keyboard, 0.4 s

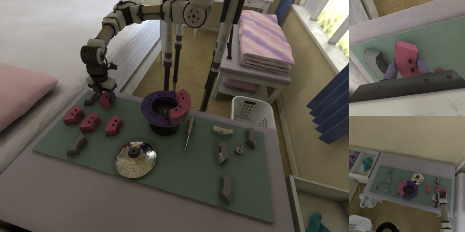R -282 558 557, 0 100 0, 97 0 -26, 44. Base. Camera 604, 5 76 64, 100 -7 0

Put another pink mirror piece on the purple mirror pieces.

> d22 r64 e6 x3
